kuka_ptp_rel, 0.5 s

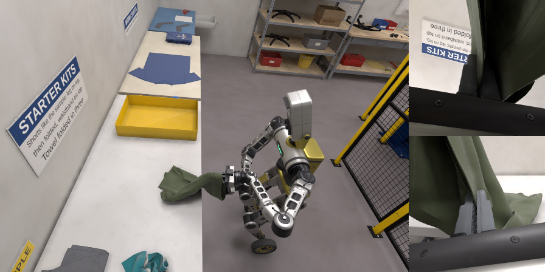R joints 30 -3 -76 85 -70 -70 76, 480 114 889, 98 12 17, 8 -98 20, 3. L joints 93 56 -103 134 -3 -69 -83, 515 151 1031, 98 -15 -11, 15 99 -1, 4. Torso joints 346. Base. Camera 687 883 2010, -10 -72 -68, -99 4 11

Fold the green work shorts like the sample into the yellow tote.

R: PTP_REL {A1 0.00, A2 0.00, A3 0.02, A4 0.03, A5 0.07, A6 0.01, A7 -0.11}
R: GRIP(26.0)
L: GRIP(4.8)
